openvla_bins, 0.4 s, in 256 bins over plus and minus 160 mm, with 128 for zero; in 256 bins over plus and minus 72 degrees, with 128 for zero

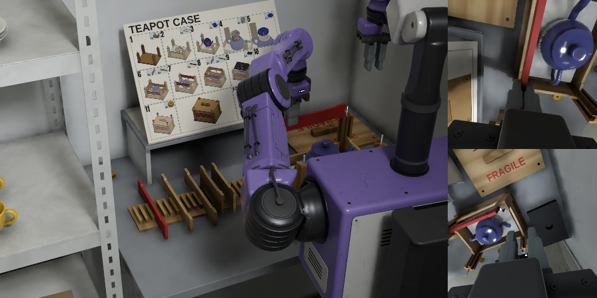R 384 -218 1877, -1 84 54, 98 -10 17, 18. L 173 -77 1888, 2 83 55, 41 50 -76, 6. Base. Camera 1133, 1 -84 -54

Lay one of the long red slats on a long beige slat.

128 128 128 128 128 128 49 128 129 129 127 128 129 1 128 128 128
